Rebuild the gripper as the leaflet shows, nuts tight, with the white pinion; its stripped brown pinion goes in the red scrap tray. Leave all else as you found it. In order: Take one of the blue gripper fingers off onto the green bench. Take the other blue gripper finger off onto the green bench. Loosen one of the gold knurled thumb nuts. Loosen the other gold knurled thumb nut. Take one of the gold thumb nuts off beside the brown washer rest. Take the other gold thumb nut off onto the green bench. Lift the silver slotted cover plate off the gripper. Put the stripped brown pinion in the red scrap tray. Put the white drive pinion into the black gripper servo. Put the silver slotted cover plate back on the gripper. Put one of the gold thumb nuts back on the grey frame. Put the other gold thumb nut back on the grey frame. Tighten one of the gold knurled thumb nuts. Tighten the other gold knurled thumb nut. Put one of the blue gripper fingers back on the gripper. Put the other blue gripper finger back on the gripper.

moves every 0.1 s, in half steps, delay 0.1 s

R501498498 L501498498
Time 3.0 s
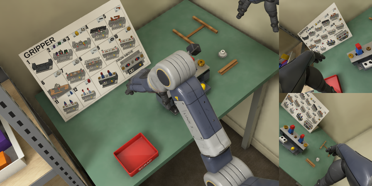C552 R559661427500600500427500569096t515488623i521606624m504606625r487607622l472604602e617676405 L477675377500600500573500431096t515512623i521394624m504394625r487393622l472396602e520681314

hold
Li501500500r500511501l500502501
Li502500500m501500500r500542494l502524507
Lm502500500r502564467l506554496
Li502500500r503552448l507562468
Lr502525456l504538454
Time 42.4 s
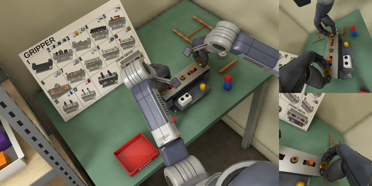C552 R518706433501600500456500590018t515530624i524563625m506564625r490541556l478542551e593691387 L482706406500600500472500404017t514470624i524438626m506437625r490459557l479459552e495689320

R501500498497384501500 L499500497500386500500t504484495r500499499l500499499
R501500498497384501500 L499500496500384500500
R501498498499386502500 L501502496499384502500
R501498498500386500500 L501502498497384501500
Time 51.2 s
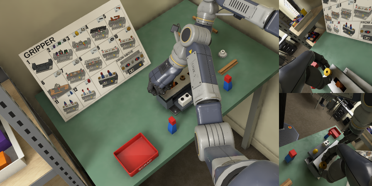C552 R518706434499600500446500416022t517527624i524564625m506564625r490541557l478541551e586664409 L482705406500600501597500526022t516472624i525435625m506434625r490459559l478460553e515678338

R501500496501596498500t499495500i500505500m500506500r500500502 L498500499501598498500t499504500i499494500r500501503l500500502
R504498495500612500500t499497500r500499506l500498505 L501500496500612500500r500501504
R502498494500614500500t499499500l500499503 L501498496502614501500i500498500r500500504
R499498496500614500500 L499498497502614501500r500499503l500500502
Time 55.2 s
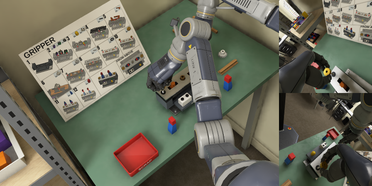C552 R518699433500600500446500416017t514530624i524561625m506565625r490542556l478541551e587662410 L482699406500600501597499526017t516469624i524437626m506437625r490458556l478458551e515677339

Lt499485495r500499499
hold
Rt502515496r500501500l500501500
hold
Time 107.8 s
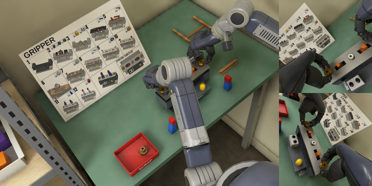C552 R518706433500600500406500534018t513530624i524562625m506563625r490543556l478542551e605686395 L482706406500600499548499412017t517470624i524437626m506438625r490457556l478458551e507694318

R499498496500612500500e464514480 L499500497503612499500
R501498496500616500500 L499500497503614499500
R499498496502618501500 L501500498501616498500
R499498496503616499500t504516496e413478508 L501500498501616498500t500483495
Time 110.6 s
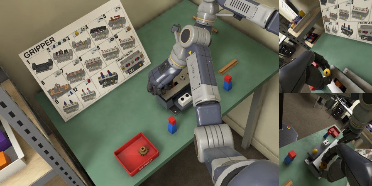C552 R518706433500600500445500416021t515527625i523564626m506564626r490540566l478539559e588664410 L482706406500600501597500526021t514473625i524438626m506436626r490460566l479461560e515679338

R501498496t500504499i500498499m500498499 Lt501496499i500502499m500502499
R501498498500506500500t501511497i499496498m500496497r500500499l501500499 L503498499500506500500t501489497i499504498m500503498r500500499l500500499
R503500499501544498500t501519495i499493497m500494496r500500497l501501497e539526496 L503500499500544500500t501483495i498506497m500505497r500500497l501500497
R503500497501590498500t502519494i499492497m500492496 L501498498500590500500t501480494i498510497m499508496
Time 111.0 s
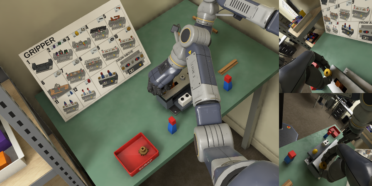C552 R518706433500600500440500420019t515528624i524562625m506562625r490540565l479539559e588664409 L482706406500600500598500520019t515472625i524439626m506438625r490460566l479461559e515679338

R501500496500612500500i499491497r500500497 L501498496500612500500r500500497
R501500496499616502500t504517495m500491496r500500497l500500498 L499498496500614500500t501482495r500500497l501500497
R499498496502614501500l500500498 L499498496500614500500
R499498496500610500500m499490496r500500497l500501498 L499498496500612500500i498511496r500500497
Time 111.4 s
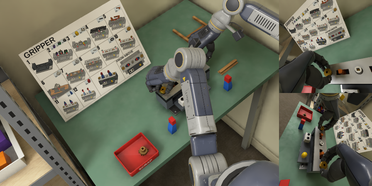C552 R518706433500600500400500490017t513530624i524562625m507563625r490540561l479540555e603679402 L482706406500600500581500441017t515471624i525439626m506438625r490460562l479461556e510691323

R499498496500610500500t505517495r500500497l500501498e504536459 L499498496501610498500r500500497l500500498
R499500496502610501500 L499498496501608498500
R499500496502612501500r500501498l500501498 L499498496501610498500
R499498496501614498500 L499498496501614498500r499499498l500499499
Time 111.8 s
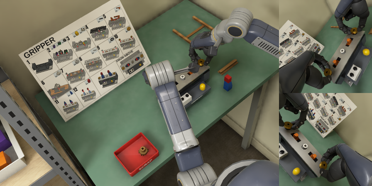C552 R518706433500600500427500568017t514529624i524562625m506562625r490540558l478541553e605688392 L482706406499600499509499400017t515471624i525439626m506438625r491460559l479461553e503694316

R499498496501616498500e425488506 L497500497501616498500
R499500496501616498500i498491497m500491497r499501499l500501499 L497498497501616498500
R499500496501612498500 L499498497501612498500r500499499l500499499
R499498496501606498500 L499498497501604498500
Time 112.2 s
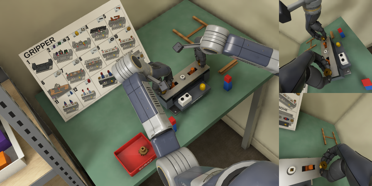C552 R518706433499600499505501600017t514529624i524562625m506562625r490541557l478542552e590687391 L482706406499600500429500430017t515471624i525439626m506439625r490459557l479460552e491684324

R499498496501584498500t502509498i499495499m500495498 L497498497501582498500t500490498i498506499m500504499
R499498496501544498500t500501500i500499500m500499500r501500500 L499498497498542499500t500499500i500501500m500501500r500501500l500501501
Rt500499500i500501500m500501500 L499498496498512499500t500502500i500499500m500499500
Rt500497500i500502500m500502500 Lt499503499i500498499m500497499
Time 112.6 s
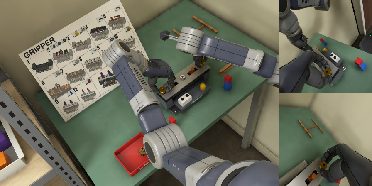C552 R518706433499600500552500585019t514528624i525563626m506563626r490542557l478542551e575682391 L482705406500600501404500471019t516472625i525438626m506438625r490459557l478460552e485670334

R499500496501480498500t501496500i500504500m500503500e517502507 L499500496498478499500t499504499i500497499m500496499
R501500496500440500500t501495500i500506500m500506500r499499502l500499502 L499498496500440500500t499506500i500492499m500493500r500500502l501500501
R501500498500412500500t501497500i499506500m500506499r499500504 L501498496500412500500t500503501i499492500l500500503
R503498499500398500500i499504500r500499503l501498505 L503498497500398500500i499495500m501496501r500500505l501500503
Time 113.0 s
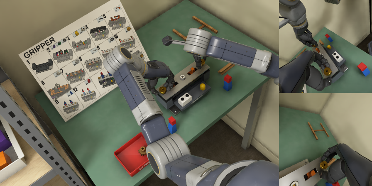C552 R518706433500600500524500597029t515524624i525568626m506568626r490541558l478542552e581684392 L481706406500600500417500444030t515477624i525432625m506432625r490460558l478460553e486676329

R503498499500388500500i499501500m500501500r500499506l500499503e586522500 L504498499500390500500i499499500
R503498499500386500500 L504498501500386500500l500500502
R503500499500386500500r500500504l500500502 L502498501500384500500i500501500r500500502l500500502
R501500498499386502500r500500502 L503498499500388500500r500500502
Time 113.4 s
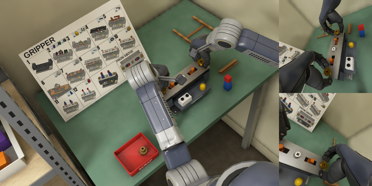C552 R518706433501600500443500582032t515523624i524570626m506570626r490540564l478540556e598689391 L482706406500600500488500401033t515477625i524429625m506429626r490460562l478460556e496691318

R500498500499390502500r500500502 L501498498500390500500i500501500r500500502l500500502
R501498503497392501500l500500501 L500500500500390500500r500500502
R502498501497390501500l500500501 L502500501497390501500r500500502
R502498501499388502500 L502500501497388501500l501500501
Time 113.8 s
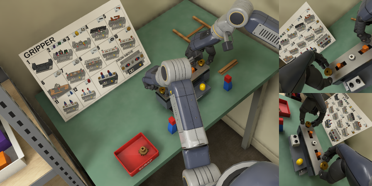C552 R518706433501600500401501511032t515523624i524570626m506570626r490540566l478540558e606684396 L482706406501600501567500426032t515477625i524430625m506429626r490460565l478460558e506694317

R500498500500386500500t500502500i500497500m500497500l501499502 L501498498499386502500t500496499i500502500m500503499
R499496497498384499500t500505500i500494500m500494500 L501498498497386501500t500493499i500505500m500506499
R499494497497388501500 L501498498498388499500m500505500
R499494497499426502500t500504500i500494500m500494500e434436523 L503496497498424499500t500501500i500505500m500504500
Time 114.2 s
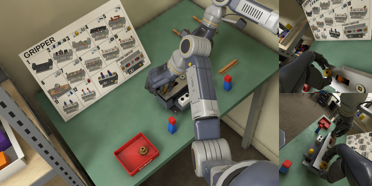C552 R518706433501600500428501431025t515526624i524566626m506566626r490540566l479539560e596670407 L482706406500600501600500503025t515473624i524433625m506433625r490460566l479460559e512686331

R499496496500472500500t500504500i500494500m500494500 L501494496497470501500i500505500m500504500
Rt500499500i500494500m500494500 L502496494i500505500m500505500
Rt500502499i500498499m500499499 Li500505500
Rt501510497i499496498m500497497r500501498l500500498 Lt500499500i500501500m499500500
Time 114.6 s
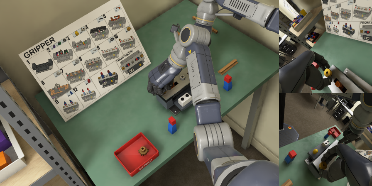C552 R518706433500600500446500416020t515526625i524562626m506561626r490540566l479539560e588662410 L482705406500600500596500527022t515475624i524438626m507437625r490460566l479460559e515678338

Rt502518495i499494497m500495496r500500497 Lt501493499i499503499m500502499r500500499
Rt502519495i499492498m500493497l501500497 Lt501487497i498505498m500505498r500500497l500500498
R503498499t502517495r500500497 Lt501483495i498508497m500508496
Ri498492497m500492497r500500497l501501498 Li498509497r500500497l501500497
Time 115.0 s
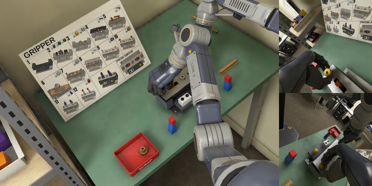C552 R518706434500600500445500416017t515529624i524562626m506562625r490540564l479539557e588662410 L482705406500600500596500527019t515472624i524438625m506438625r490460564l479460558e515678338

Ri498491497r500500497l500500498 Lt501484496i499510497m499509497r500500497
Rt501515496r500500497l500500498 Ll501500498
Lr500500497l500500498
R501500496502518501500r500501497l500501498 L501498498500518500500l500500498
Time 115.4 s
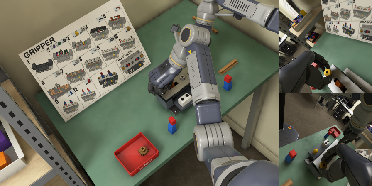C552 R518706434500600500445500416017t515530624i524562625m506562625r490540560l479540555e588662410 L482706406500600500596500526018t515472624i524439625m506439625r490460561l479460555e515678338

R503500497502562501500 L499500497501564498500
R503500497500600500500 L501500498501602498500r500499497l500499498
R503500497500614500500t503516495r499501498l500501498e576572459 L501500496502614501500
R501500498500616500500 L501500496502614501500
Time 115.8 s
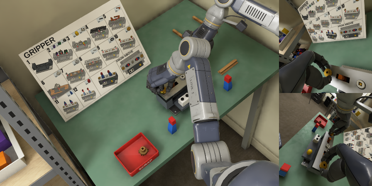C552 R518706433500600500410501456017t513530624i524562625m506563625r490541558l479541553e598672407 L482706406501600500596499472017t515472624i525439625m506439625r490460558l479460553e512687330

R501500498500614500500 L501500496500612500500r499499499l500499498
R501500496500612500500r500502499 L501500496500610500500
R501502496500610500500 L499500496500610500500
R501502496502610501500 L499500496500612500500r500498499
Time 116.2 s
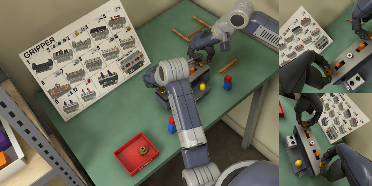C552 R518706433500600499408501540017t514530624i524562625m507563625r490542556l478542551e607684396 L482706406500600499542499409017t515471624i525439626m506439625r490458557l478459551e506694317

R501500496503614499500e455514484 L499500496501614498500
R501500498501616498500t504515496 L499500496501614498500
R501500498500616500500 L499500496501614498500
R501500498501616498500e410476507 L499500496501614498500
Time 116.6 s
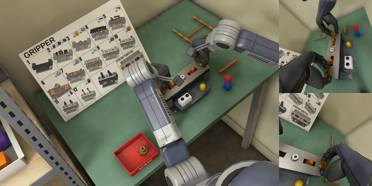C552 R518706433499600499471500596017t515530624i524562626m507562625r490543556l478542551e598688392 L482706406499600500458499409017t515471624i525439626m505439625r490457556l478458551e496690319

R501500498501610498500 L499500497501610498500
R501500498501602498500t502514496i498492497m499493497 L497500497499602497500t500487496i498509497m500507497
R501500496501568498500t501506498i499497499m500497499 L499500496498568499500t500495499i499504499m500503499
R501500496501528498500t500499500i500501500m500501500 L499500496500526500500t500501500i500499500m500499500
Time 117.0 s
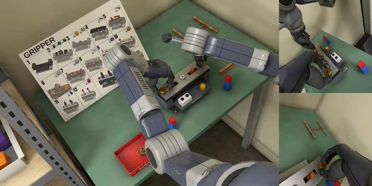C552 R518706433499600500547500588017t516529624i524562625m506562625r490543556l478542551e579683392 L482705407500600500406500466017t515471624i525438626m505439625r490457556l478458551e485673332

Rt500498500i500502500m501502500 Lt500502500i500498500m500498500
R501500496501496498500t500497500i500503500m500503500 L497500495500496500500t500503500i500497500m500497500
R501500498500464500500t500496500i500504500m500504500e529508507 L499500496498464499500t500504500i500496500m500496500
R501498498500426500500t500496500i500507500m500507500r500499504l500499501 L501500498498426499500t500504500i499493500m500492500r500502503l500501503
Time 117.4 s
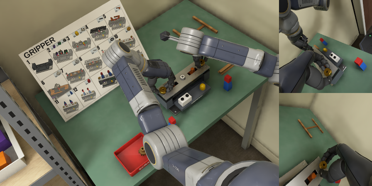C552 R518706433500600500548500588023t515526624i524565625m507564625r490543556l478542551e576681392 L482706406500600501406500467023t515474624i525435626m505436626r490457556l478458551e485670333

R501498496500404500500t500498500l501498505 L501498496500404500500t500502500m501492499r500503504
R503498497500394500500i500503500m500503500r500498507l500499504e587526498 L503498497500394500500i499497500m501496500r500502507l501502506
R503498499500388500500l500499503 L503498499500388500500l500501503
R500500500499384502500r500501503l500500502 L502498501500386500500m500501500r500501503
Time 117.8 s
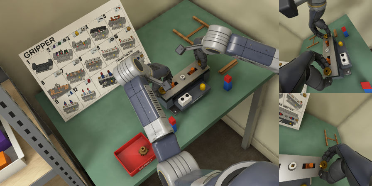C552 R518706433501600500475500597032t515524624i524571625m507570625r490541562l478540555e592687392 L482706406500600500454500411033t515477624i524429626m506428625r490460561l479460555e491686322

R500500500499384502500r500500502e564496510 L503498499500386500500m500501500r500500502l500500502
R500498500499388502500r500500502l500500502 L503498499500388500500r500500502
R502498501499390502500r500499502 L502498501499390502500r500500502
R502498501499390502500l500500502 L502500501499390502500r500500502l500500502
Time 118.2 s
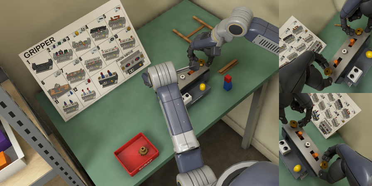C552 R518706433501600500410501543032t515523624i524571625m506570625r490541565l478540557e606687394 L482706406501600500539500408032t515477624i524430626m506429625r490460565l478461558e502694315

R500498500499390502500 L500498500499390502500
R500496500497388501500l501500501 L500498500497388501500
R499496497498386499500t500504500i499495500m500495500r500500501l501499501 L500498500498386499500t500495500i500506500m500505500l501500501
R499496497500384500500 L501498498500384500500
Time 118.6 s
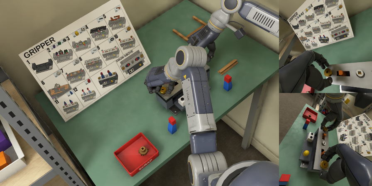C552 R519707434501600500408501460031t515524624i524570625m506570625r490541566l478540559e604676404 L482706406501600501595499469032t515477624i524430626m506430625r490460566l478461559e509690324

R497494497499400502500t500504500i500494500 L503496497497398501500i500507500m500505500
R497494495499444502500t500503500i500494500m500501500 L503496497497444501500t500501500i500507500m500505500
Rt500503500i500495500m500501500 L501496496i500507500m500505500
R501498496500498500500t500499500 Li500507500m500505500
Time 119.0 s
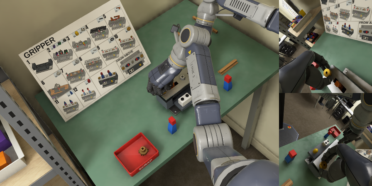C552 R518706434500600500446500416022t515528624i524564626m506566625r490540566l479539560e588663410 L482706406500600501596500526022t515474624i524438626m506436626r490460566l479461560e514679338

Rt500504499i500498499m500497499r500500499 Lt500498500i500503499m500501499
R501498498t501509498i499496499m500495499r500500497l500500498 Lt501492499i499505498m500503498r500500499l500500499
R501498498500516500500t501513497i499495498m500494498l501500497 L503500499498514499500t501485497i498508497m500506497r500500497l500500497
R503500499500560500500i499494498r500500497e556538490 L503498499500558500500t501482495i498510496m499508497
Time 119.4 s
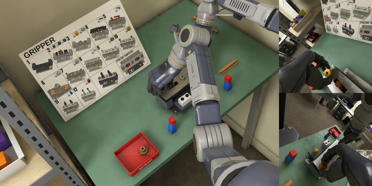C552 R518706434500600500445500417019t515529624i524563626m507564624r490540565l479539559e588662410 L482706406500600500597500525020t515473625i524439626m506438625r490460566l479461559e514678338

R503500497503598499500i499493498m499495499r500500497l501501497 L501498496500598500500t501484495i498511496r500500497l501500497
R501500496503612499500t501512497i499491498m499494499r500500497 L501498496500614500500t501483495i498512496m499510496r500500497l501499498
R501500498500614500500t502513496i498490497m499493498r500500497l500500498 L499498496500614500500r500500497l501499498
R501500498499612502500t503515496m500492497r500500497l500500498 L499498496500610500500r500500497l500500498
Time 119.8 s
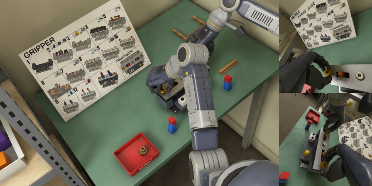C552 R518706433501600500403501475018t514530624i524563626m506564625r490540561l479540555e603675405 L482706406500600500589500454017t516472624i525440626m506438625r490460562l479460556e510689326

R501500498502608501500i498490497l500500498e523544459 L499498496500606500500r500500497l500500498
R501500498500604500500r500501497l500501498 L499500496501604498500
R501500498500604500500l500501498 L499500496501606498500t499484496m500509497r500499497l500499498
R501500498500608500500 L499500496501608498500
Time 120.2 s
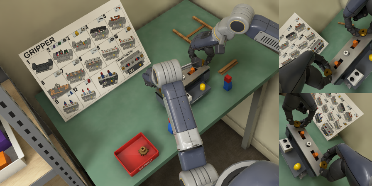C552 R518706433500600499416500554017t515530624i524562626m506563625r490541558l479540553e608685395 L482706407500600499527499404017t516471624i525440626m505439625r490460559l479460553e504694317

R501500498501614498500t502515495r499501499l500501499 L497500495501612498500
R501500498501616498500e423488505 L497500495501616498500t500484495r499499499l500499499
R501500498501616498500 L497500495501616498500
R501500498501612498500r500501499l500501499 L497500497500610500500
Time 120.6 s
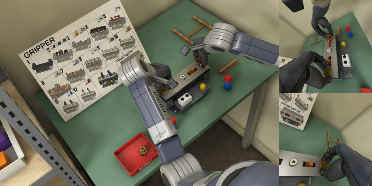C552 R518706433499600500486500599017t515530624i524562626m506563625r490542557l478541551e596687393 L483706406499600500444500417017t515472624i525440626m505439625r490459557l478459552e493688321

R501500498501604498500 L497500497500604500500r500498499l500500499
R501498498501578498500t501508498i499495499m500497499 L497498497501578498500t500492498i498506498m500505498r500499500
R503498499500538500500t500501500i500501500m500501500r500499501l500499501 L497498497499538497500t499500500i500501500m500500501r500501500l500500501
R503500499500510500500t500499500i500502500m500502500 Lt500502500i500499500m500498500l500500501
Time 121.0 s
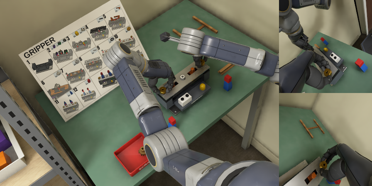C552 R518706433500600500551500586018t515530624i524563626m506563625r490542556l478542551e577681392 L482706406500600501405501470018t516472624i525440626m505438626r490457556l478458551e485671332

Rt500498500i500503500m500503500 Lt499503500i500498500m500497500r500501500
R501500498500476500500t500497500i500504500m500504500e522504509 L497500497499474502500t499504500i499497499m500496499
R501500498500436500500t500495500i500507500m500505500r500500502l501500501 L499500497500436500500t500506500i500490499m500493499r500500502l501500501
R503498499500408500500r500499504 L501498498500410500500t500502500i499491498m501493499l501502504
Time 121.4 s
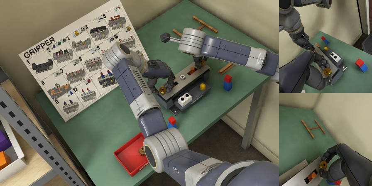C552 R518707433500600500540500592025t515526624i524566626m506567625r490541557l478541552e578681393 L482706406500600500409500457026t515475624i526435626m505434626r490459557l478458552e485672332

R503496497500396500500t500498500i499503499l501499505e588528501 L503498497500396500500i498493499m501496500r500501506l500501504
R503498497499388502500l500499504 L503498497500388500500i498499500r500501504l500501502
R501500498499384502500m500501501r500501504 L503498499500386500500m500501500l501502503
R501498498499386502500l500500502e569498507 L502498501500386500500i500502500m500501500r500500502l501501503
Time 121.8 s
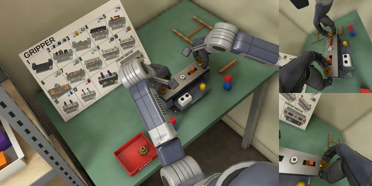C552 R519707433501600499460501592031t515523624i524570625m506570625r490540561l478540556e596687393 L482706406500600500469500405033t515477624i524428625m506429625r490460562l478460555e493689320

R500498500499388502500r500501503 L502500501500388500500r500500502l501501503
R500498500499390502500r500500502l500500502 L502500501500390500500i500501500r500500502
R500498500499390502500 L503498499500390500500r500500502l500500502
R500496500499390502500r500499501 L503498499499390502500r500500502l500500501
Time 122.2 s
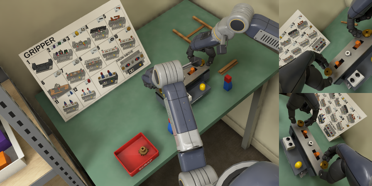C552 R519707433501600500404501529032t515524624i523571625m506571626r490541565l478540558e608685396 L482706406501600500552500414032t515477624i524429625m506430625r490460564l479461559e503695316

R500496500499388502500r500499501l501500501 L500500500497388501500
R500496500499386502500t500503500i500498500m500496499l501499501 L500500500498386499500t500497500i500503500m500503500
R498496499498384499500t500505500i500497500m500494499 L501498498498384499500t500495500i500504500m500505500
R497496497498390499500i500497500m500495500 L503496499497390501500i500504500
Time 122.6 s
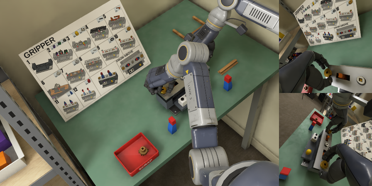C552 R519707434501600501416501446029t515525624i523570625m506569625r490540566l479539559e602673406 L482706406501600501599499484029t516476624i523431625m506431625r490460566l478461560e510689327

R497494495499430502500t500504500i500496500m500496500 L503496497497430501500t500499500i500504500m500505500
R499496496499476502500t500504500m500501500 L504496495497476501500t500501500i500504500m500505500
R502498494500496500500t500499500i500496500 Li500504500m500505500
Ri500496500 L501498496500500500500i500505500m500505500
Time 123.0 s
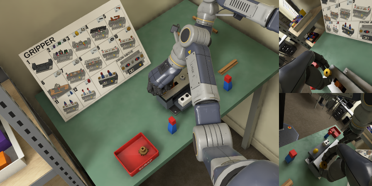C552 R518706434500600499446499416022t515528625i523565625m506565625r490540566l479539559e588662411 L482706406500600500596500526023t515475625i523436625m506437626r490460566l478461560e514679338

Lt500498500i500501500m500501500
Ri500496500 Lt500492498i500502499m500503498r500500499l500500499
R501498498i500498500 Lt501485497i499505498m500506497r500500497l501500497
R503498499502522501500t501506499i500499500m500498500r500500499e523510501 L501500498500522500500t501482495i499508497m499509496
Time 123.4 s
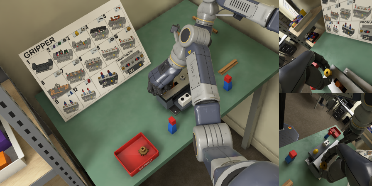C552 R518706433500600500446500416023t515526624i524562625m506567625r490540566l479539559e588662411 L482706406500600500596500526020t515473624i524438625m506438625r490460565l478461559e514678338

R503500499503568499500t501509498i499498499m500497499r500500497l500500498 L501500498500568500500r500500497l501499497
R501500498500604500500t501509498i499497499m500497499l501500497 L501498498500602500500i499509497m499510496r500500497l501499497
R499498497499614502500t501508498i499495498m500496498r500500497 L501498496500614500500
R499500497500614500500t501509498i499494498m500495498r500500497l501501497e560558456 L501500498500614500500i498508498r500500497l500500498
